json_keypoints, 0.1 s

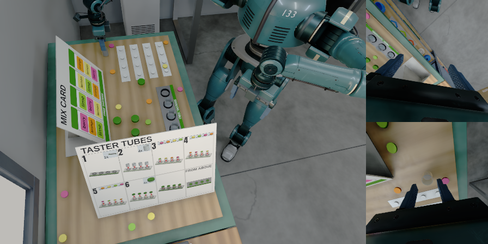R 421 -588 80, 0 0 -100, -66 -75 0, 48. L 396 129 265, 0 0 -100, 0 100 0, 110. Base. Camera 936 207 945, -44 -25 -86, -63 78 9
{"right": {"points": [421.4, -588.6, 199.8, 443.7, -562.6, 79.9, 399.1, -613.7, 79.7]}, "left": {"points": [396.2, 129.3, 385.4, 396.2, 194.2, 265.4, 396.4, 64.2, 265.4]}, "base": [0.0, 0.0, 0.000]}

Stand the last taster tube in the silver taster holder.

{"right": {"points": [421.2, -589.4, 189.8, 443.5, -563.5, 69.8, 398.9, -614.7, 69.7]}, "left": {"points": [396.2, 129.2, 385.3, 396.2, 194.1, 265.3, 396.4, 64.1, 265.4]}, "base": [0.1, 0.1, 0.000]}
